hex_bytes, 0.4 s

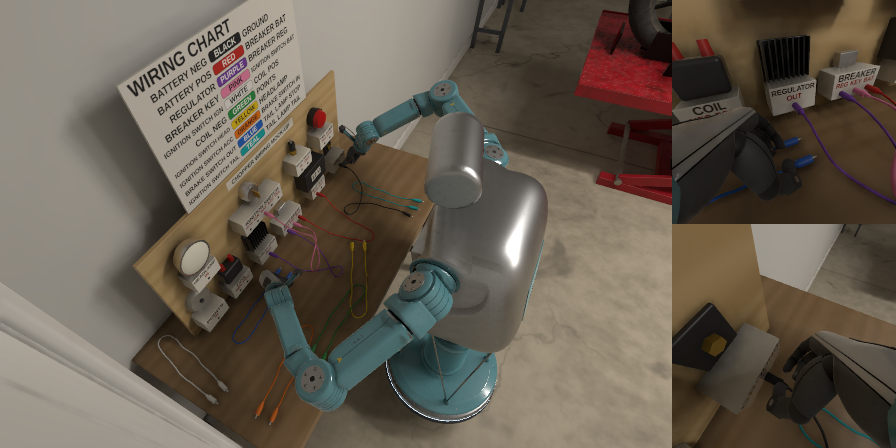R -33 1068 1151, -60 77 -20, 38 50 78, 10, tips 18 29 106, 18 66 108, 6 43 73. L -246 1098 656, 28 82 50, 87 0 -49, 11, tips 18 -29 106, 18 -65 107, 6 -44 74. Base. Camera 1927, -5 78 62, 100 6 0

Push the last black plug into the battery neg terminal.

6D97B26AE6FE8FF96BE3F800800800800800800800800800800800800800800800E48800800800800800800800800800800800800
